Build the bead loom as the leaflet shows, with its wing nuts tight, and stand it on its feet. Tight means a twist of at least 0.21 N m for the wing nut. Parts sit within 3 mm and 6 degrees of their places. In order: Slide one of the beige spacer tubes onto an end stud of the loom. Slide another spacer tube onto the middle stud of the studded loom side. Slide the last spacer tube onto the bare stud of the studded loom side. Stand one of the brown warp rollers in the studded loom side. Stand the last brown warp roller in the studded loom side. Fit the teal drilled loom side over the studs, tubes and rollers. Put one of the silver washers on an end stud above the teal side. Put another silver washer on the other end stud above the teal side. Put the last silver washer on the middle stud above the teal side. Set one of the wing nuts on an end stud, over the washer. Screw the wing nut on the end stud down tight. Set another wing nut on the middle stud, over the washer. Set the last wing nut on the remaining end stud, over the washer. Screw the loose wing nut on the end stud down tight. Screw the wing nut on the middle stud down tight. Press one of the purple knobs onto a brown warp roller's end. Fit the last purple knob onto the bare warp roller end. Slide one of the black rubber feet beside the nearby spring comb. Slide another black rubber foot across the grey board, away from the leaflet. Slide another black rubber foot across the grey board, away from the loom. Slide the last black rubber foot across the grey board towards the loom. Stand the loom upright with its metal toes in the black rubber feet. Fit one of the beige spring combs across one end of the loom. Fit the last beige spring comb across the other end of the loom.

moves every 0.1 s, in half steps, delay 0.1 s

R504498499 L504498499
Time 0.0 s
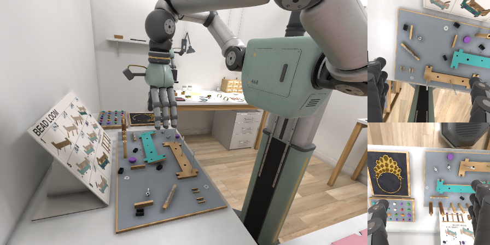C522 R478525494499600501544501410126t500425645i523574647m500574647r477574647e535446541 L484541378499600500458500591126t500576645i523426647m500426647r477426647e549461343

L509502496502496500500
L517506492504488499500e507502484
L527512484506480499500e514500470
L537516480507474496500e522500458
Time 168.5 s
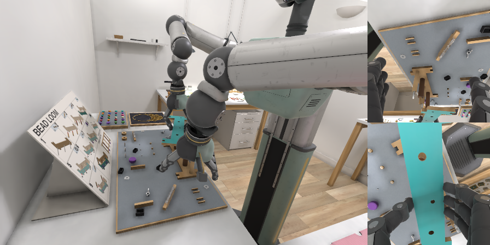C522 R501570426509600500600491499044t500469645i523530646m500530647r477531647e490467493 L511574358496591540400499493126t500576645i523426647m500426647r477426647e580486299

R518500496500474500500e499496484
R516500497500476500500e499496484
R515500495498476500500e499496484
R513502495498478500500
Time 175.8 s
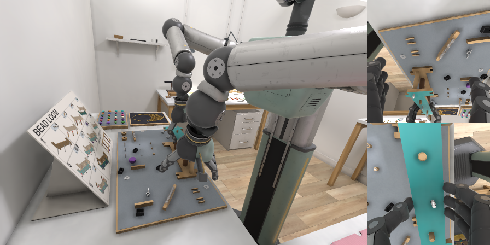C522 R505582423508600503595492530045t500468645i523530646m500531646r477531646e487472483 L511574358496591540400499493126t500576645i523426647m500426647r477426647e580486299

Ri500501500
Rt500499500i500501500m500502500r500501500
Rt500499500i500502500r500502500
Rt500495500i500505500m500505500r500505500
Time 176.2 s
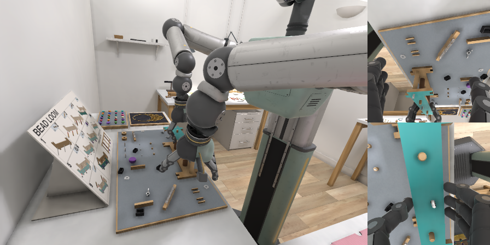C522 R505582423508600503595492530048t500467645i523531646m500532646r477532646e487472483 L511574358496591540400499493126t500576645i523426647m500426647r477426647e580486299

Rt500491500i500508500m500508500r500508500
Rt500491500i500508500m500508500r500507500
Rr500505500
hold
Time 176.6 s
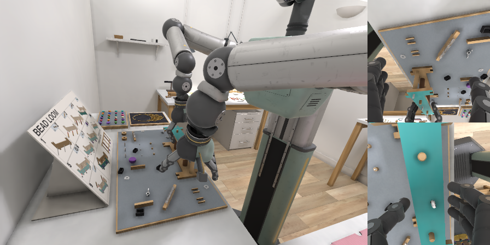C522 R505582423508600503595492530062t500460645i523539646m500539646r477539646e487472483 L511574358496591540400499493126t500576645i523426647m500426647r477426647e580486299

hold
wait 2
R502488502
R500478502
R500470502
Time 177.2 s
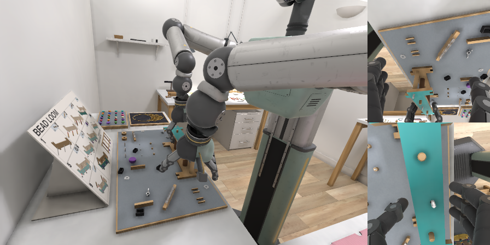C522 R505581423508600503595492530065t500457645i523540646m500541646r477541646e487472483 L511574358496591540400499493126t500576645i523426647m500426647r477426647e580486299

R500466502e508476508
R497462507e511474514
R498464511e508480519
R498470511e506484517
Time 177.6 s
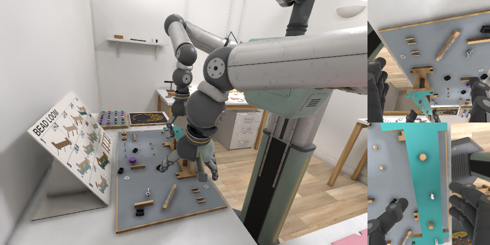C522 R505574424508600503595492530066t500457645i523540646m500541646r477541646e489467485 L511574358496591540400499493126t500576645i523426647m500426647r477426647e580486299

R498478511
R499488506
hold
hold
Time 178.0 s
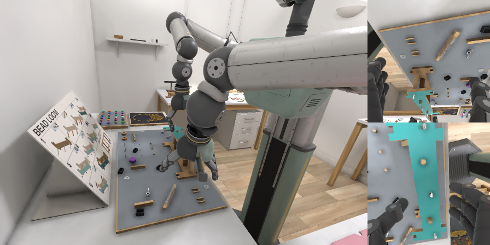C522 R504570426508600503595492530066t500457645i523540646m500541646r477541646e490464489 L511574358496591540400499493126t500576645i523426647m500426647r477426647e580486299

hold
Rt500498501i500504501m500502501r500504501
Rt500490503i500517501m500510503r500516501
Rt500481503i500541496m500521503r500540496
Rt500472500i500550487m500527500r500550487
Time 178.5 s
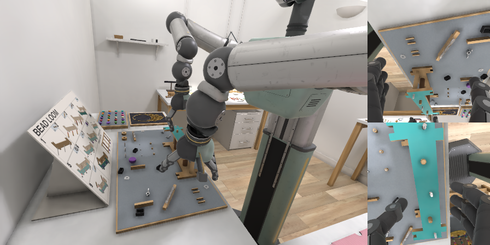C522 R504570426508600503595492530072t500455646i523545647m500544647r477546647e490464488 L511574358496591540400499493126t500576645i523426647m500426647r477426647e580486299

Rt500475497i500543482m500523497r500544482
Rt500484497i500524487m500514497r500524486
Rt500491498i500512492r500512492
Rt500496499i500505496r500505496
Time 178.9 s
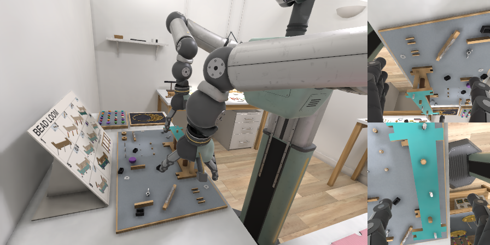C522 R504570425508600503595492530126t500427646i523599632m500573647r477599632e490464488 L511574358496591540400499493126t500576645i523426647m500426647r477426647e580486299

hold
Li500498499r500498499
Ri500503497 Li500491496r500491496
Li500483491r500483491
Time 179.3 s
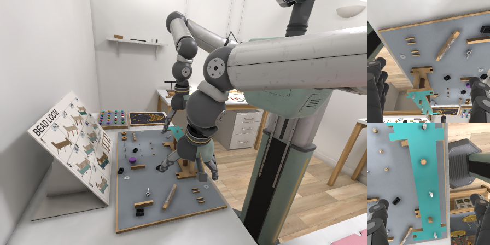C522 R504570425508600503595492530126t500424645i523600632m500574646r477602629e490464488 L511574358496591540400499493126t500576645i523426646m500426647r477426646e580486299

Ri500504496 Li500481489r500481489
Li500481487r500481487
Li500486490r500486490
hold
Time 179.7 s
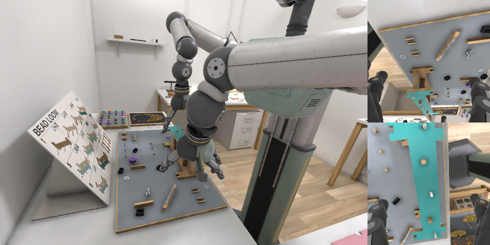C522 R504570425508600503595492530126t500424645i523600632m500574646r477602629e490464488 L511574358496591540400499493126t500576645i523404634m500426647r477404634e580486299

Li500496497r500496497
hold
R497498507t500504500i500503497m500496500 L503500503t500496500m500504500
R489500517498498500500t500507500m500493500 L508502507498500498500t500493500m500507500
R476500532498496502500t500510500m500490500 L510506510494500499500t500490500m500510500
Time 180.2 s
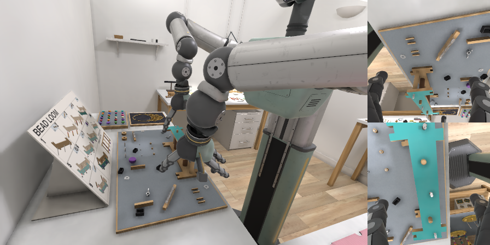C522 R503570426508600503595492530126t500426645i523599632m500572647r477602629e490464491 L511574358496592540400499493126t500574645i523397629m500429647r477397629e580486299

R465500547498494502500t500511500m500490500 L513508513490502500500t500490500m500510500
R456500559498494502500t500510500m500489500 L518510517490502500500t500491500m500510500
R447500567499492504500t500508500m500489500e514504564 L521512520488502501500t500492500m500510500
R444500570499490504500t500506500m500489500e518504566 L523514520487502499500t500494500m500511500
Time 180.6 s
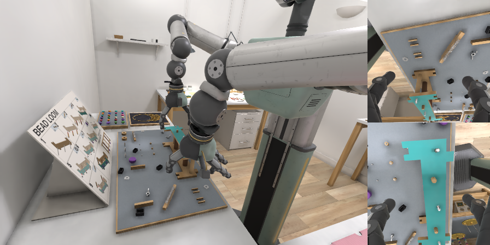C522 R495570437506600502594494534102t500438646i523599632m500559647r477602629e492466503 L514576361497594534400499494104t500562646i523397629m500441647r477397629e578486300

R444500570499490504500t500505499m500489500e518508564 L523514520487502499500t500494500m500511500
R444500570499492504500t500506499m500489497e518512562 L523514520485500499500t500494499m500511498
R444500570499492504500t500507499m500488493e519512557 L523514522485500499500t500493499m500511494
R445502567499490504500t500508500m500489489e519514551 L525514521487502499500t500492499m500511489
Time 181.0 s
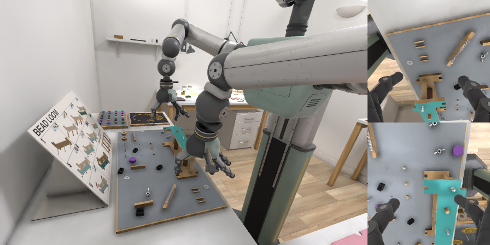C522 R482570452503600501591497541082t500445645i523599632m500544645r477602629e497468518 L518580365498597524400499495083t500555645i523397629m500455646r477397629e574485302

R447504567499490504500t500509499m500489487 L525514521487502499500t500491500m500511487
R446510563499492504500t500509496m500490490e514534544 L525514521485502499500t500491497m500510490
R444518561499492504500t500510493m500490495e510538535 L523514520486502501500t500491493m500510494
R444528561500492502500t500509490m500491498e505532523 L521516520488502501500t500491490m500510497
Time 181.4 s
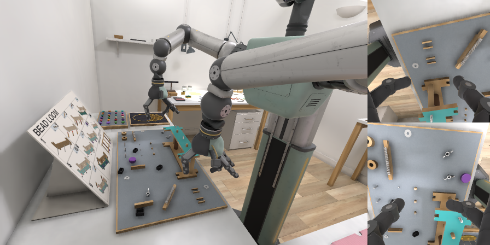C522 R471572464501600499588499547061t500453644i523599632m500531632r477602629e500472526 L523583369499599515400499497062t500547645i523397629m500468633r477397629e570485305

R446538555500492502500t500510488m500495500e501536516 L523516520487502499500t500491488m500506499
R450546550500492502500t500510490m500496500e496536509 L522516518487502499500t500490489m500505499
R453550547500492502500t500509494e492536502 L520516516487502499500t500490493m500502500
R458550540500492502500t500507498e491534498 L520518516490500500500t500492497
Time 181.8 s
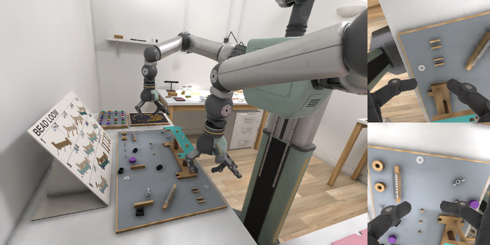C522 R457581478501600499585500553038t500468630i523599632m500523631r477602629e501482531 L527587373499600505400499498039t500533630i523397629m500477630r477397629e562485312

R466550534500494502500t500506500e491540498 L518522515494500499500t500493499
R475544524500496502500t500505500e490534494 L513520512496500501500t500494500
R487544515t500504500 L508522510498500500500t500496501
R495540505 L508524507
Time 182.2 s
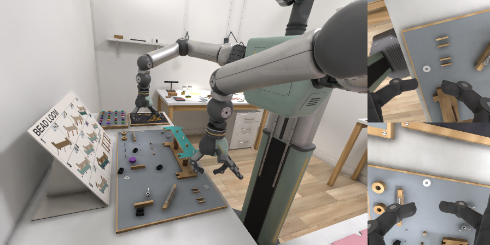C522 R450593485501600499583500556030t500474629i523599632m500522631r477602629e499489530 L530592376499600500400499498030t500525628i523397629m500477630r477397629e558488316

R498534500e492526493 L505524505
R500530500e495526497 L506524507
R502522502 L504522507
R502510500 L506522507
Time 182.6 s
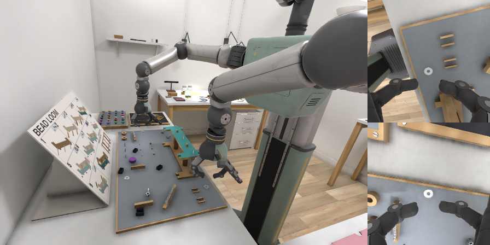C522 R449601485500600499583500556029t500476629i523599632m500522631r477602629e498493529 L531597378500600500400500498029t500524629i523397629m500478630r477397629e556492317

R502502500 L503518505e490508512
L503516505
L503510503
L504506499
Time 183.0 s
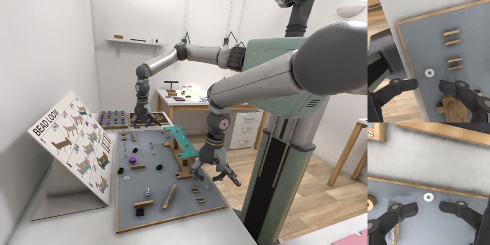C522 R449602485500600499583500556029t500476629i523599632m500522631r477602629e498494529 L531601379500600500400500498029t500524629i523397629m500478630r477397629e555494318

hold
hold
hold
hold
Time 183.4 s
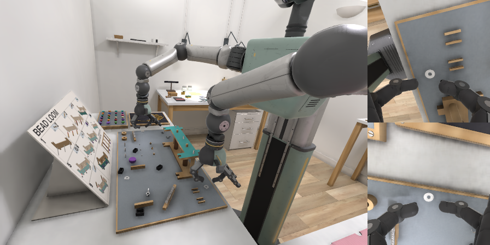C522 R449601485500600499583500556029t500476629i523599632m500522631r477602629e498494529 L531602379500600500400500498029t500524629i523397629m500478630r477397629e555494318

hold
R503496497
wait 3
R504502499 L502504500
R504508499 L502510500
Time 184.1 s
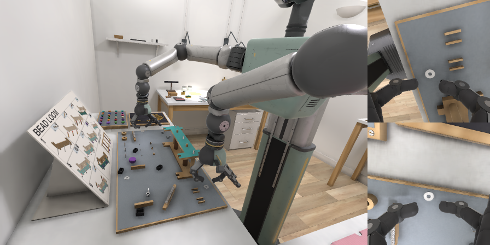C522 R449602485500600499583500556029t500476629i523599632m500522631r477602629e498494529 L531602379500600500400500498029t500524629i523397629m500478630r477397629e555495318

R504514501 L502516500
R504516501 L500518498
R504514499 L500516498
R502510500 L502512498
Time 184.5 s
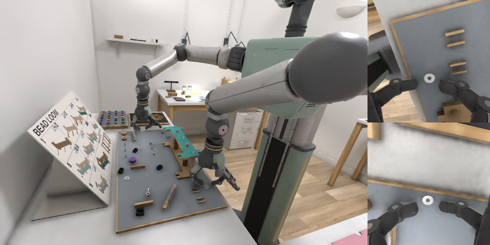C522 R449605485500600499583500556029t500476629i523599632m500522631r477602629e498495528 L531606379500600500400500498029t500524629i523397629m500478630r477397629e554497319

R502504500 L504506499
hold
hold
R504500499 L502502500
R502502500 L502504500
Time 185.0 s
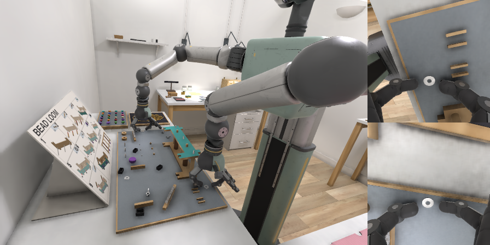C522 R449606485500600499583500556029t500476629i523599632m500522631r477602629e497496528 L531607379500600500400500498029t500524629i523397629m500478630r477397629e554498319

R502502498 L502504500
R502502498500498500500 L502504500
R502502500
hold
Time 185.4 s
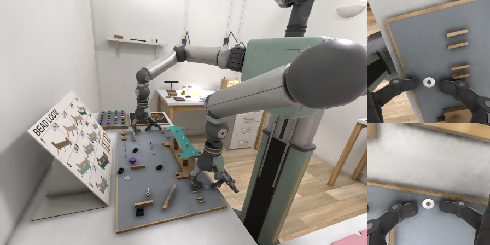C522 R449607485500600499582501557029t500476629i523599632m500522631r477602629e497496528 L531608379500600500400500498029t500524629i523397629m500478630r477397629e554499319

L502500500t500500499m500502499
Lt500498499i500503502m500506498r500503502
Rm500498500 Lt500497498i500507506m500507497r500507506
Rt500504500m500495500 Lt500497499m500506498
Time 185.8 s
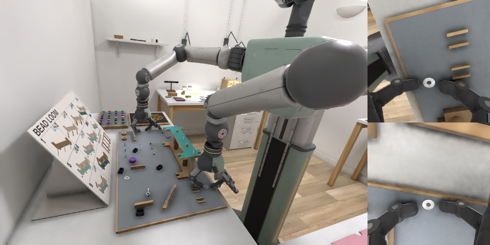C522 R449607485500600499582500557028t500476629i523599632m500522631r477602629e497496528 L531608379500600500400500498023t500522628i523400632m500482629r477400632e554499319

Lt500497499i500506505r500506505
Rt500504500m500495500 Li500506505m500502500r500506505
Rt500504500m500495500 Lt500499501i500494494m500499503r500494494
Rm500495500 Lt500497502i500492493m500502503r500492493
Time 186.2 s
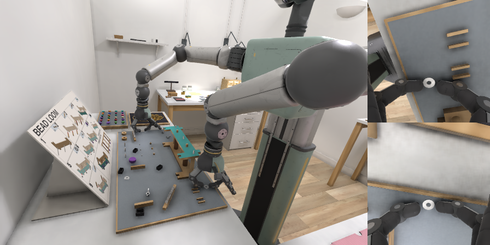C522 R449607485500600499582501557020t500479629i523599632m500517631r477602629e497496528 L531608379500600500400500498017t500520628i523406636m500485628r477406636e554499319

Rt500503500m500495500 Lt500496501
R504498499t500504500m500495500 Lt500495501m500504501
Rt500504500m500495500 Lt500495500m500505500
Rt500505500m500495500 Lt500496500m500505500
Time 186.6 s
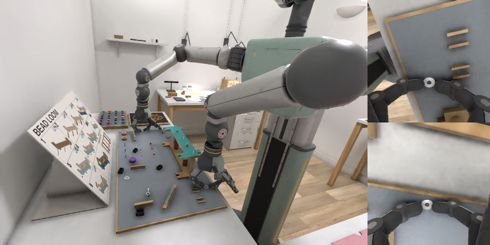C522 R449607485500600499582501557012t500482630i523599632m500512631r477602629e497496528 L531608379500600500400500498012t500517629i523398629m500487631r477398629e554499319

Rt500501498i500503497m500497498r500499501 Lt500500499m500502499
Rt500503497i500500499m500494496r500495504 Lt500498498i500503503m500505497r500503503
Ri500497502r500494505 Li500506505m500506496r500506505
Rt500505497i500496503m500493496r500494505 L502500500t500496498
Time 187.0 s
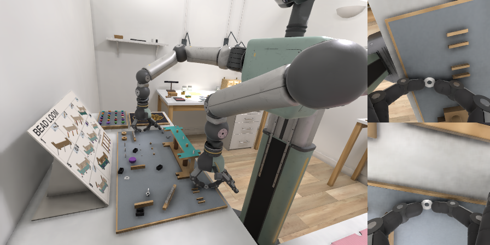C522 R449607485500600499582500557011t500482629i523595635m500511631r477599632e497496528 L531608379500600500400500498012t500516629i523400631m500487631r477400631e554499319

Rt500505498i500497502r500494505 Li500506505r500506505
Li500506505m500506497r500506505
Ri500501499r500494505 Li500507505r500507505
R502498500 Li500505503r500505503
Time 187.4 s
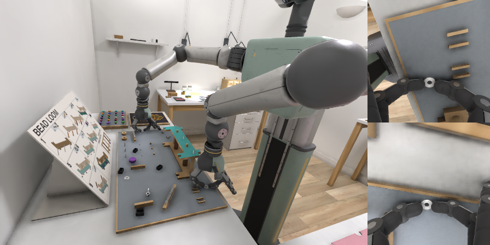C522 R449607485500600499582500557011t500482630i523588640m500511631r477597634e497496527 L531608379500600500400500498012t500516629i523407637m500487631r477407637e554499319

R502492500 L502492500
R502484500 L502484500i500503502r500503502
R502480498 L502480498i500505503r500505503
R504480499 L502480500
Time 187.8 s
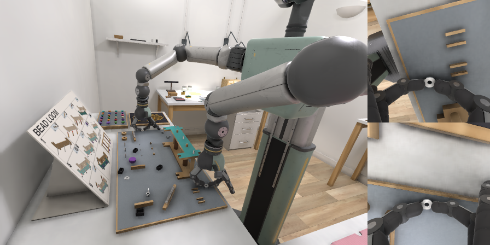C522 R449605485500600499582500557011t500482630i523587641m500511631r477593637e498495528 L531606379499600500400499498012t500516629i523412640m500487631r477412640e554497319

R504478499 L504480499
R502480500 L504482499i500503501r500503501
R502486500
L502496498
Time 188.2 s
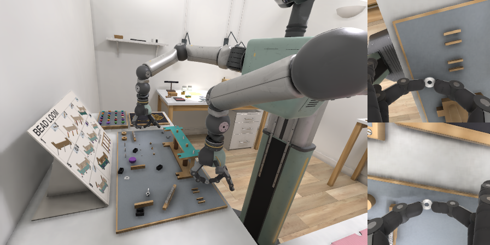C522 R449601485500600499582501557011t500482630i523587641m500511631r477592638e498494529 L531603379499600500400499498012t500516629i523417642m500487631r477417642e555495318

hold
hold
R503492497 L504496499
R507486496 L504490499
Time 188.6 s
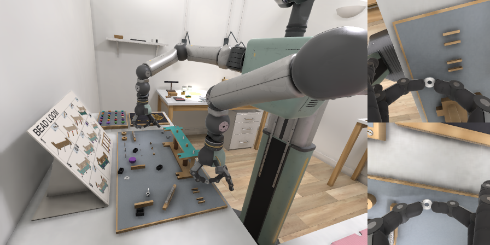C522 R449601485500600499582500557011t500482630i523587641m500511631r477592638e498494529 L531602379500600500400500498012t500516629i523417642m500487631r477417642e555495318

R509478496 L502486500
R513472495 L502482500
R517466492500502500500 L502476500
R519462492 L502472500
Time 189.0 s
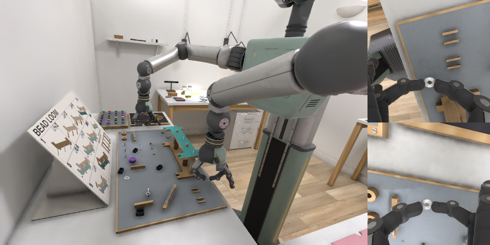C522 R451597485500600499582501557011t500482630i523587641m500511631r477592638e499493531 L531599379500600500400500498012t500516629i523417642m500487631r477417642e555493318

R522462489500502500500 L502470502
R525468484500504500500 L502468502
R529472481500504500500 L502466498
R533474481500504500500 L501466496
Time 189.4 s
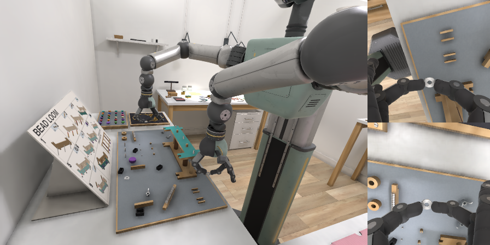C522 R456590482500600499584501555011t500482630i523587641m500511631r477592638e501491533 L530593379499600500400499498012t500516629i523417642m500487631r477417642e556489317

R535476480500506500500e500488498 L502468498
R535478480500506500500 L500468500
R537478480500506498500 L500470500e500462510
R537476480500506498500 L500472502e501454514
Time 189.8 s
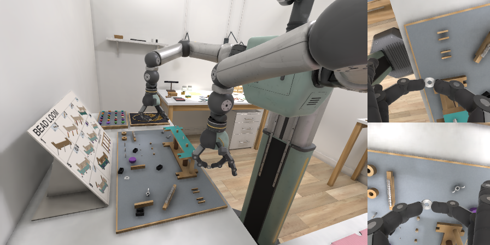C522 R463585478499600499586501551011t500482630i523587641m500511631r477592638e502489535 L530586379500600500400500498012t500516629i523417642m500487631r477417642e557484317

R534474478500506500500 L497468505500498500500e501462512
R534476478500506500500 L497470507
R534478478500506500500 L494474510500498500500
R536476478502506500500e496480493 L490476510500496500500
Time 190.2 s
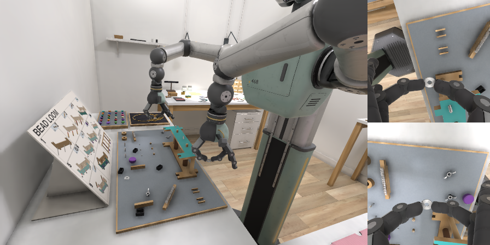C522 R471579473499600499588501547011t500482630i523587641m500511631r477592638e503488535 L529579380500600500400500497012t500516629i523417642m500487631r477417642e557476320

R535476480500504500500e497472488 L489478515500496500500
R533478481500504500500 L491482516500496500500
R535480480500504498500 L488486521
R536484478500504498500 L485490524
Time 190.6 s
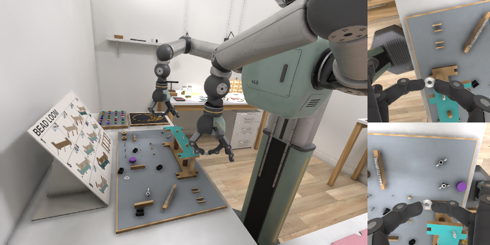C522 R478575468500600499590501544011t500482630i523587641m500511631r477592638e503484534 L526575384500600499400500494012t500516629i523417642m500487631r477417642e555474323

R536488476 L485494524
R537492473500502500500 L484498522500498500500
R537496471 L484500522
R537498471e487482476 L486498521
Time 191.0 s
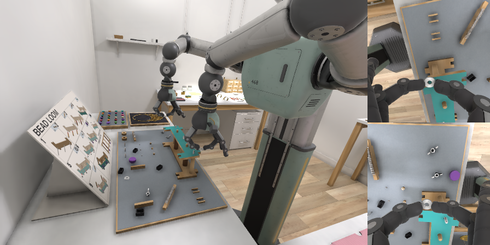C522 R485573463500600499591501542011t500482630i523587641m500511631r477592638e501482531 L522575389500600499400500493012t500516629i523417642m500487631r477417642e551474328

R535498474e488472474 L488500521
R535498474e486478474 L490502519
R536500476e486490474 L493506514
R534502476 L494506510
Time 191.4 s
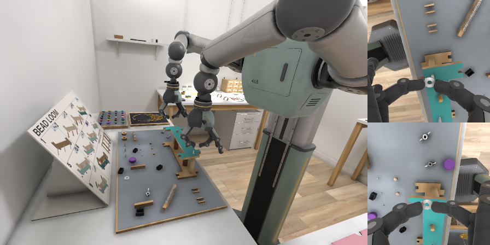C522 R492574458500600499591501542011t500482630i523587641m500511631r477592638e498478526 L519576393500600499400500493012t500516629i523417642m500487631r477417642e548474332

R528504479 L495508507
R521506485 L497508505
R514510491 L501508504
R511512494 L501508504
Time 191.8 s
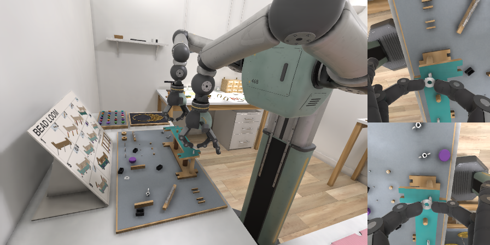C522 R496575454500600499591501542011t500482630i523587641m500511631r477592638e497478523 L518577394500600499400500493012t500516629i523417642m500487631r477417642e547475334

R511512494 L501506504
R507510496 L502506502
R505506497 L502504502
R505504497 L502502502
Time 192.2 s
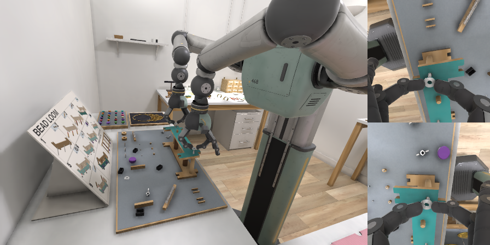C522 R498578453500600499591500542011t500482630i523587641m500511631r477592638e495479521 L518579395500600499400500493012t500516629i523417642m500487631r477417642e547477335

hold
L504500499
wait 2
R504500499 L503500497
R503502497 L503502497
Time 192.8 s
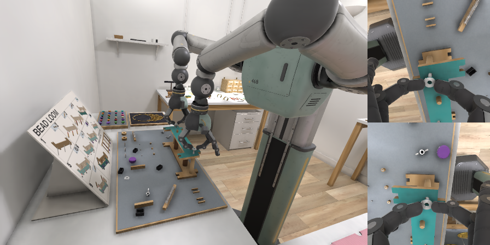C522 R498578453500600499591500542011t500482630i523587641m500511631r477592638e495479521 L518579396500600499400500493012t500516629i523417642m500487631r477417642e546477335

R505504497 L503504497
R505504495 L502504500
hold
hold
